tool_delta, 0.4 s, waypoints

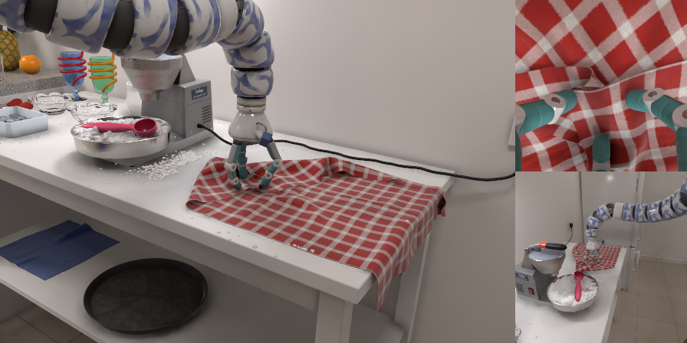R -6 383 944, 0 100 0, -98 0 19, 52, tips 0 -34 146, 29 17 147, -29 17 147. Camera 406, 1 36 93, 100 -3 0

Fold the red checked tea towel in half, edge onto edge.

R500500502500500500500t500500500i500500500m500500500
